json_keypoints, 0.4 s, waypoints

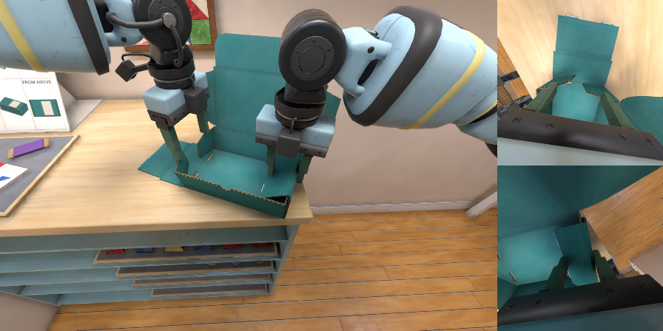R 480 -88 905, -1 0 -100, -40 -92 1, 46. L 560 98 928, 0 0 -100, 89 -46 0, 82. Base. Head -3 46. Camera 232 -4 1181, 70 -4 -72, -5 -100 0
{"right": {"points": [480.8, -87.5, 1025.1, 493.3, -57.5, 904.9, 466.9, -118.5, 905.3]}, "left": {"points": [559.3, 98.8, 1047.6, 604.8, 75.0, 927.8, 514.5, 122.0, 927.4]}, "base": [0.0, 0.0, 0.000], "head": [-0.051, 0.800]}

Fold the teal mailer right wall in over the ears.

{"right": {"points": [481.6, -86.9, 1027.9, 494.1, -57.3, 907.6, 467.7, -118.0, 908.1]}, "left": {"points": [559.6, 98.4, 1045.6, 604.7, 74.7, 925.6, 514.3, 121.8, 925.6]}, "base": [0.0, 0.2, 0.000]}
